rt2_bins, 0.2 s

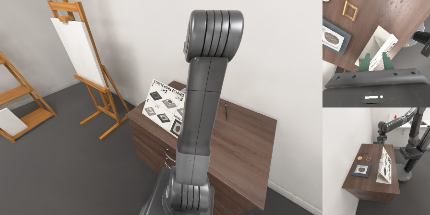R 576 82 329, 0 1 -100, -94 -33 0, 34. Base. Head 22 42. Camera -91 33 743, 69 28 -67, 38 -93 0

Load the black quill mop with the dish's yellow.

0 136 119 125 130 128 102 176 128 128 128 128 128
